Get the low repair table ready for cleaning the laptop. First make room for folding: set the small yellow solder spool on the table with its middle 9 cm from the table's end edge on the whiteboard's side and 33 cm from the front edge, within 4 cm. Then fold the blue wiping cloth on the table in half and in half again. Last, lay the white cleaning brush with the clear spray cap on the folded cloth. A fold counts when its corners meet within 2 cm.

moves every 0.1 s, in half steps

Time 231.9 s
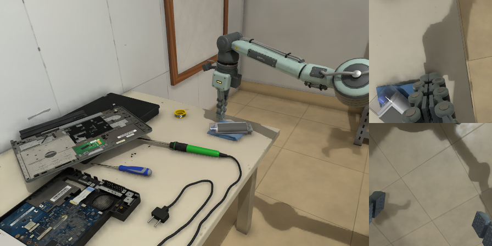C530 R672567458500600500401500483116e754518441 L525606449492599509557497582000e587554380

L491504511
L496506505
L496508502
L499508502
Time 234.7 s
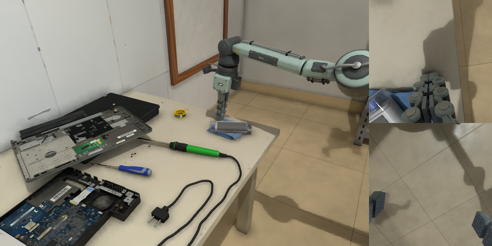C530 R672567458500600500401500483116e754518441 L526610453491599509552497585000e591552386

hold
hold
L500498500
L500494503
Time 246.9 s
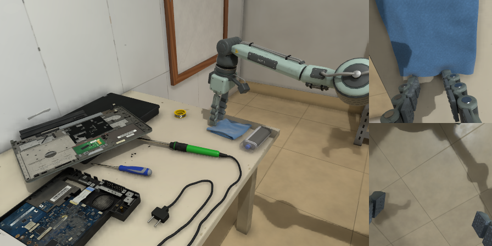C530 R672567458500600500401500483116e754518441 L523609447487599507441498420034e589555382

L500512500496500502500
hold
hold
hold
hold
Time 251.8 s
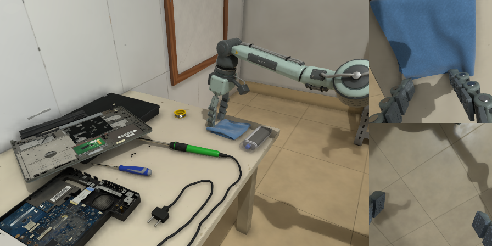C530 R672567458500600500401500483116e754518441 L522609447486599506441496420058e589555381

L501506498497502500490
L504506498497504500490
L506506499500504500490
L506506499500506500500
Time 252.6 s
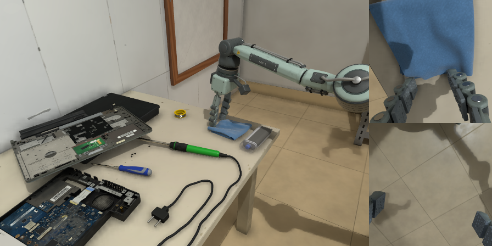C530 R672567458500600500401500483116e754518441 L524609447486599506435496424049e588557379

L507510498498506499500
hold
L503508500
hold
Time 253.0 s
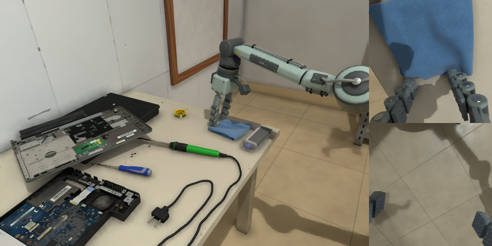C530 R672567458500600500401500483116e754518441 L524609446486599506434495425049e588558379

hold
L506508499500500500505
L507508501
L509508502498500499509
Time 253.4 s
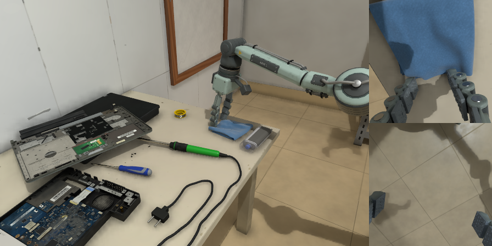C530 R672567458500600500401500483116e754518441 L524609447486599506434495425049e588559378

L509508502
L507506503
L506504502
L505506504
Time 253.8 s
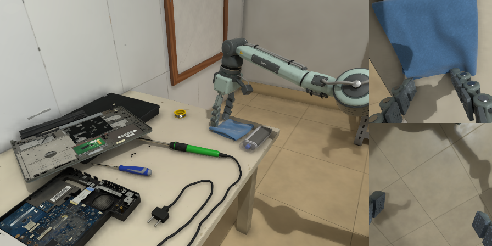C530 R672567458500600500401500483116e754518441 L526609447486599506434495425058e588559378

L503506503
hold
hold
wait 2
L502500501
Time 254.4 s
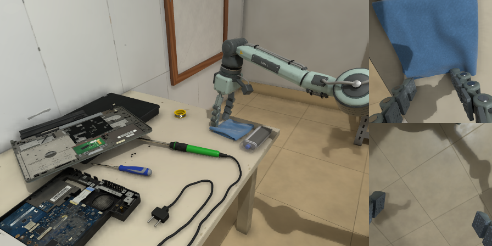C530 R672567458500600500401500483116e754518441 L526609447486599505434495425058e588559378

hold
L500494503
L499486504
L499480504501492498500
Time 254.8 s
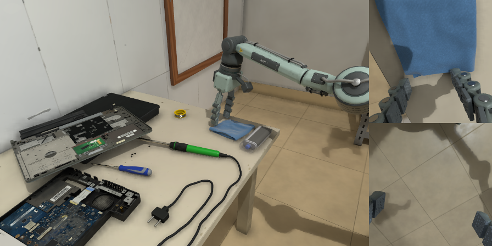C530 R672567458500600500401500483116e754518441 L526607448487599506434495425059e588558379

L500478503504484498491
L502478504505468497500
L505482504507454495500
L509486508508442493500
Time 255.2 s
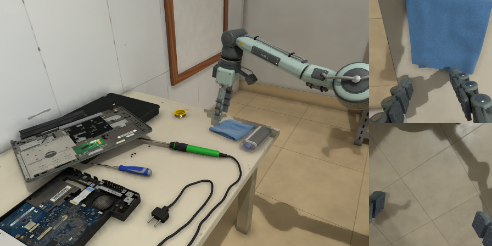C530 R672567458500600500401500483116e754518441 L527603448488599507458501409050e588556380

L511492506509434495500
L511492506509432495500
L509492505511432493500
L511494506511432493500
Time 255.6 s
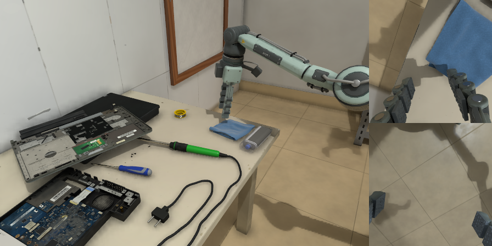C530 R672567458500600500401500483116e754518441 L529601450489599508509509401050e589558381

L511496506508430493500
L511498506508430493500
L509498505508430493500
L508502506506430492500
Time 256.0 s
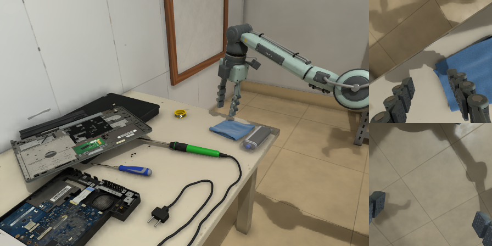C530 R672567458500600500401500483116e754518441 L531601451489599508559513420050e591560383

L508504506506430492500
L508502506507430495500
L508502506507432495500
L509502505506432492500
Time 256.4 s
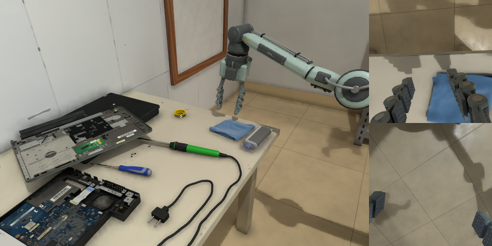C530 R672567458500600500401500483116e754518441 L533601452490599508591512461050e593561386

L507504503505434494500
L505502504503458497500e503500500
hold
hold
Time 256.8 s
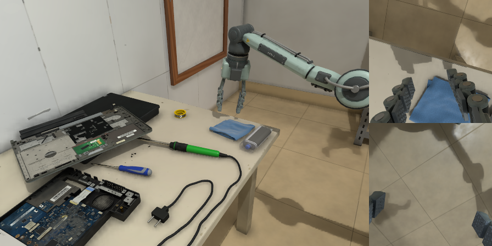C530 R672567458500600500401500483116e754518441 L533601453490599507598510486050e594561386

hold
L501510496502510491474
L499518492502520481500
L498520490502520478500
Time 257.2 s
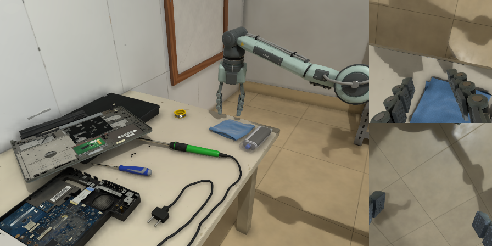C530 R672567458500600500401500483116e754518441 L533604452498600508598504479050e593558387

L499516492501518483500
L499516494500512490500
L500514497499506494500
L500512497500504497500
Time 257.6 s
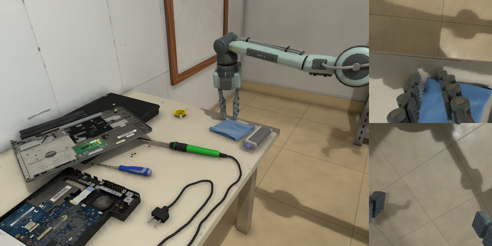C530 R672567458500600500401500483116e754518441 L534608450509599508595494469024e592549390

L498510499
L498508499
hold
L500502500
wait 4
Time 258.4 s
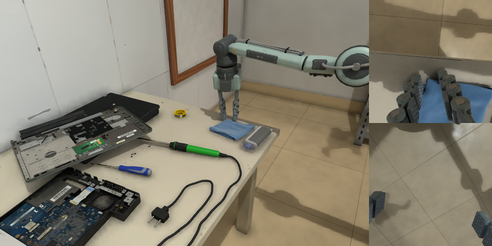C530 R672567458500600500401500483116e754518441 L533609450509599508595494469024e592549390

L499504502500500497500
L500506500
hold
hold
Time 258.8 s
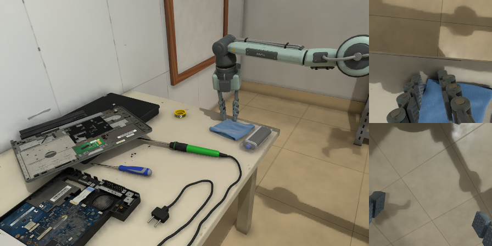C530 R672567458500600500401500483116e754518441 L533609450510599508595493469024e593544391

L501508498
L503510500498500499491
hold
L506510499500500500490
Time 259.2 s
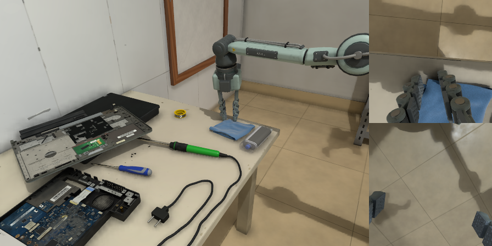C530 R672567458500600500401500483116e754518441 L533609450510599508595493469024e593543391

L508510496
L507508495498500499495
L504510498
hold
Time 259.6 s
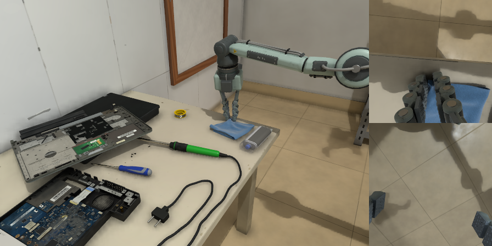C530 R672567458500600500401500483116e754518441 L535609450510599508595493469011e593550390

L501508498
hold
hold
L500496500
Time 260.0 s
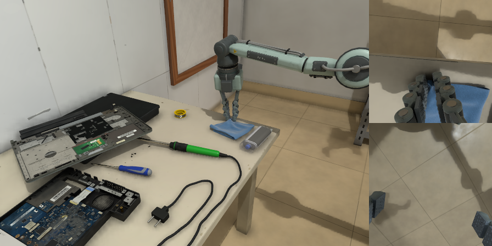C530 R672567458500600500401500483116e754518441 L535609450510599508595493469011e593550390

L500488500
L500482500500500503500
L499480502501502506540
L498480506500504513540
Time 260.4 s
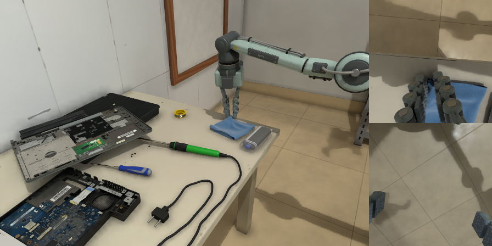C530 R672567458500600500401500483116e754518441 L535606450508599508595495468011e593552389

L500478510501506518540
L501480511500508523540
L500482510498508524540
L501488508499504514540
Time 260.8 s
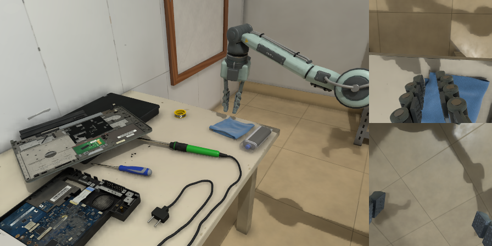C530 R672567458500600500401500483116e754518441 L535601452494600507593508464018e593561386

L500496503499502504534
L500500500
hold
hold
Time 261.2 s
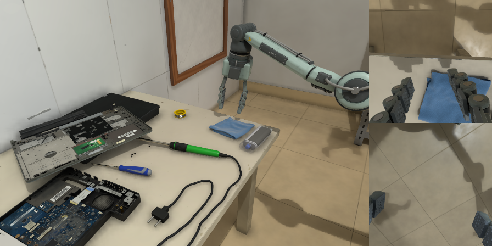C530 R672567458500600500401500483116e754518441 L535601453490599507592512462052e594562385

hold
hold
hold
L493500497499524502500
L485498493496550505500
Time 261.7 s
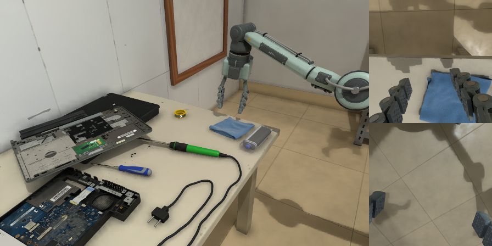C530 R672567458500600500401500483116e754518441 L535601453490599507591512460058e593561385

L481498492495560506497
L481498492493560505500
L482498493493560505500
L482496493495560506497
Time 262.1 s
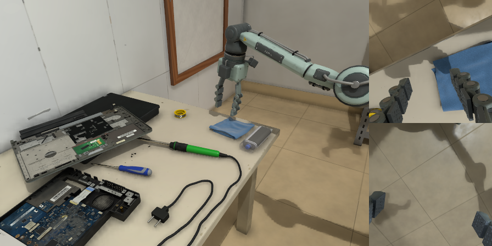C530 R672567458500600500401500483116e754518441 L530600451489599507559512420055e591558384

L482500491495562506500
L483502492493564505500
L485506493492566507500
L488508493491570508500
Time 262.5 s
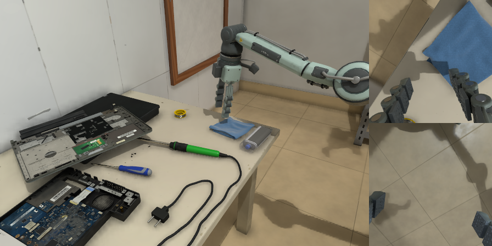C530 R672567458500600500401500483116e754518441 L527600449489599508521510403055e590556383

L489514491489574507500
L489516494489576507500
L489514494491568505500
L491516492491558505500
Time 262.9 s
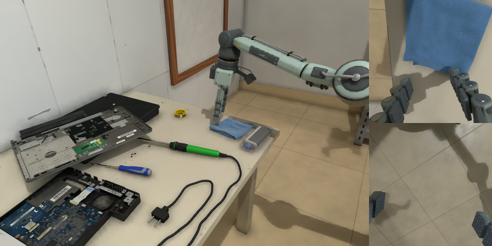C530 R672567458500600500401500483116e754518441 L524604447488599506460501408055e589555382

L494514495495542503500
L497516497497526503500
L498514499499512502500
L501514498
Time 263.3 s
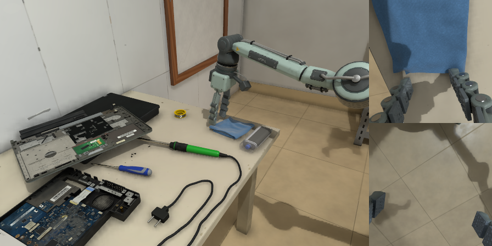C530 R672567458500600500401500483116e754518441 L523607447487599506440498420055e589556381

L503508500500504500500
L501504498500508500500
L501500498500510500500
L503500500500510500500
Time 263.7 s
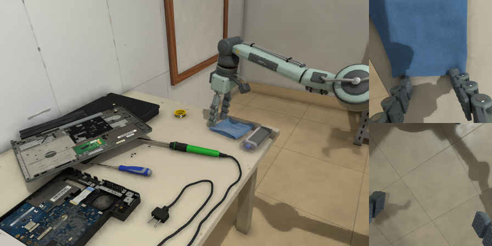C530 R672567458500600500401500483116e754518441 L524608446488599507436498423055e588557380

L503500500500510500500
L501500498500510500500
L501504498
L502506501
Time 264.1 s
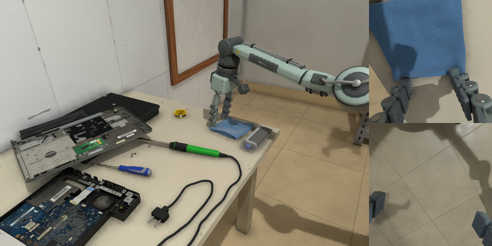C530 R672567458500600500401500483116e754518441 L524608446488599508432497427055e588558379

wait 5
L500502500
hold
hold
L502504501
L502504501497500500500
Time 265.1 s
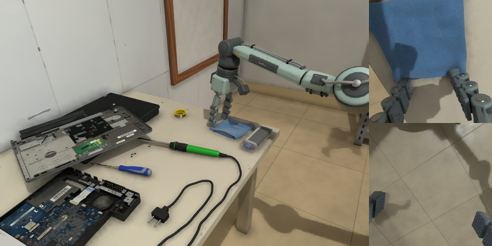C530 R672567458500600500401500483116e754518441 L524609447488599508432497427055e588558379

hold
hold
L498504499499500502500
hold
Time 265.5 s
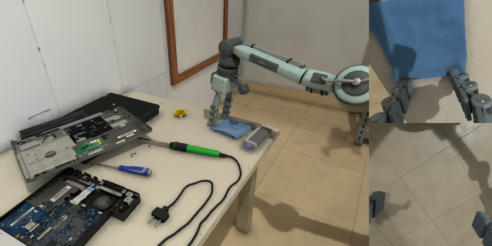C530 R672567458500600500401500483116e754518441 L524609447488599507432497427055e588558380

L500506497499500502506
L498506496
L497508495500500500511
L497508495
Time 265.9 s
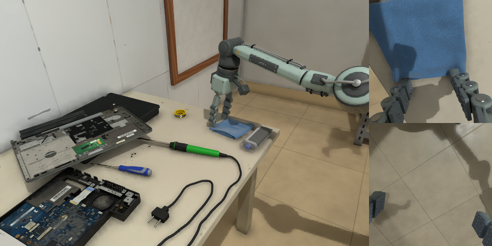C530 R672567458500600500401500483116e754518441 L524609446488599507432497427057e588558379

L497508495497500500517
L497508495
L498504496500500500505
L497506495
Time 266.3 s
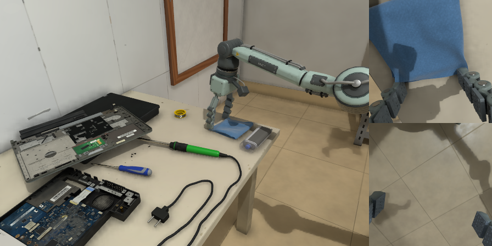C530 R672567458500600500401500483116e754518441 L523610445488599507432497427077e588558379

L498506496
hold
hold
hold
L498506499497500500503
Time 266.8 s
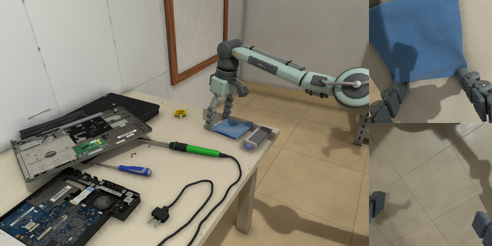C530 R672567458500600500401500483116e754518441 L523610445488599507432497427077e588558378

L498508496
L497510495499500502507
L495510493
L498506496
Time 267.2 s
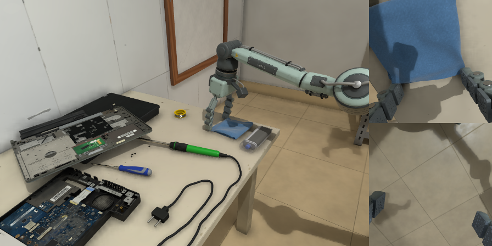C530 R672567458500600500401500483116e754518441 L523610444488599507432497427084e588559378

hold
hold
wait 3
L502488501499496502500
L504474501499488502490
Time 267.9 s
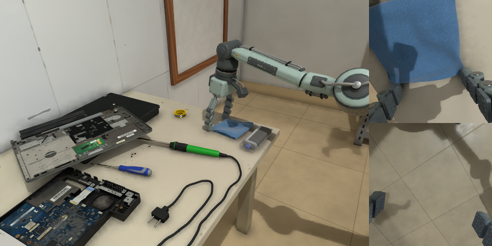C530 R672567458500600500401500483116e754518441 L523610444488599507433497426084e588559378

L509470505499476502490
L514476509499466502490
L517482511499458502500
L520486511502452501500
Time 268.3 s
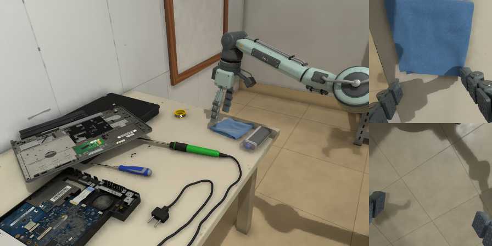C530 R672567458500600500401500483116e754518441 L525604446485599503453496412081e589558380

L520488514502450501478
L520490514502450501500
L520490514502450501500
L518490509500448500500
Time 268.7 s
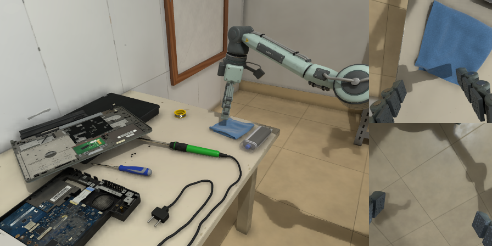C530 R672567458500600500401500483116e754518441 L530602449484599499489497401074e591558384

L517492508500448500500
L512496507500446503500
L511500509500446503500
L511500506502446501500
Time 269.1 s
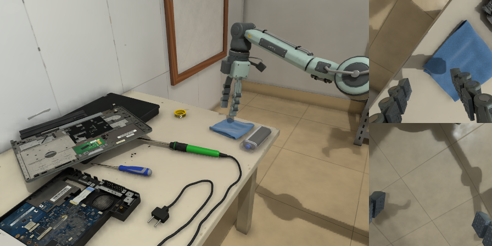C530 R672567458500600500401500483116e754518441 L533601451485599492530497405059e594555390

L511500506502446501500
L511500506500446503500
L511500509502446504500
L508500506502450504500
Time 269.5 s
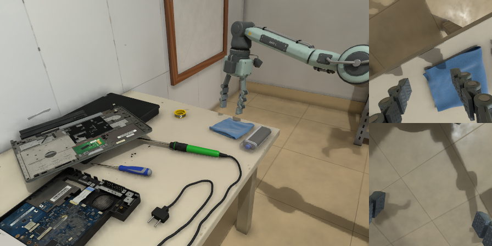C530 R672567458500600500401500483116e754518441 L535601452487598487566499425059e597550395

L506500502502470501500
L502500501500490500500
hold
hold
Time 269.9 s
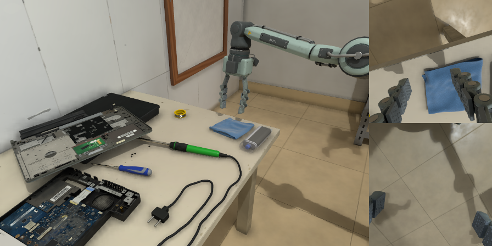C530 R672567458500600500401500483116e754518441 L536601452489598486576499435059e598547397

L508500481503500497503
L514498460505500497500
L516500451505502497500
L522498444505502494500e475566429
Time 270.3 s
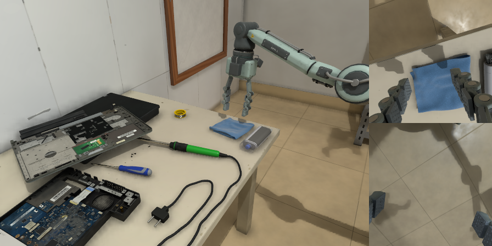C530 R672567458500600500401500483116e755518441 L538600446490599489576501435060e595561387

L525498430506500492500e470556414
L524498422508500491500e455534387
L529496420509502489500e450512374
L531496417509502489500e454496373
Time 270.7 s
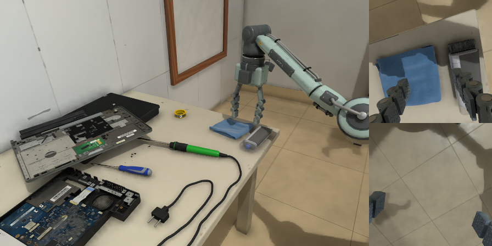C530 R672567458500600500401500483116e754518441 L544600430494600496575501434062e586570363

L530496419509502489500e459480372
L525498438505502491500e471472402
L514498470e487482456
hold
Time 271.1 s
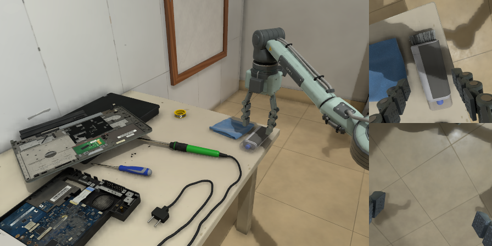C530 R672567458500600500401500483116e755518441 L549599418498600500575501433062e580566343

L501500498
L500500500500500497500
L500500500
hold
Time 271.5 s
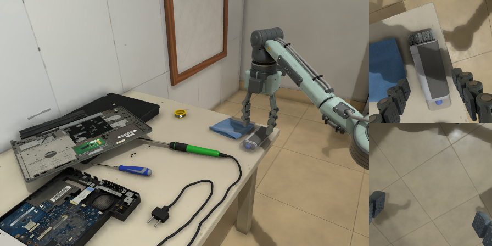C530 R672567458500600500401500483116e754518440 L549599417500600500575500433062e580566343

L502508501500498500494e498496496
L504522501500494500500e496492489
L503534500500494500500e495490483
L503538500500496500500e494488482
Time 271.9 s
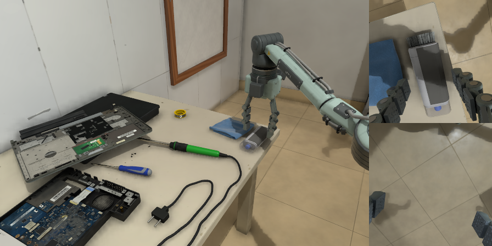C530 R672567458500600500401500483116e754518441 L550602418500600500576500436062e579565341

L502528501e494488488
L500514500
hold
hold
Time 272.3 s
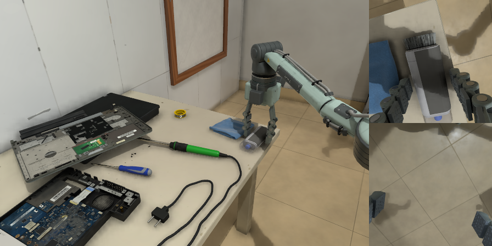C530 R672567458500600500401500483116e754518441 L550607418500600500577500436056e579563339

L500498500500500500477
hold
hold
hold
hold
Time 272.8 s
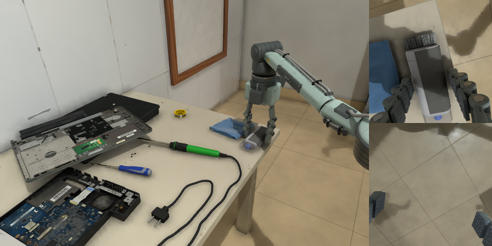C530 R672567458500600500401500483116e754518441 L550607418500600500577500436047e579563339

hold
hold
hold
hold
hold
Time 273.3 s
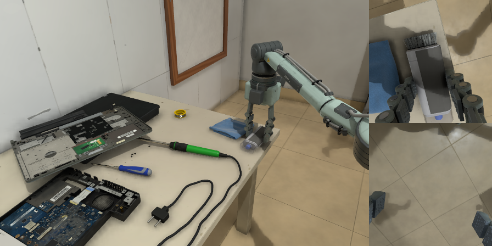C530 R672567458500600500401500483116e754518441 L550607418500600500577500436042e579563339

L495478506e495486509
L489456514e491470518
L477456525500504500500e494474536
L465474536502506501500e503494554
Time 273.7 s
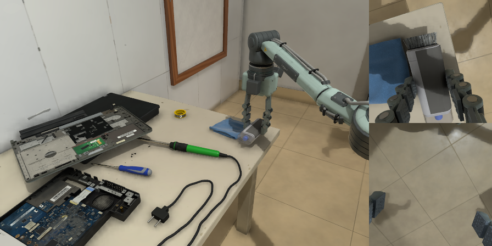C530 R672567458500600500401500483116e754518441 L547600421500600500576500435042e577559344

L457490547502506501500e510502570
L451496551500508503500
L455502549500508503500
L462506541500506503500
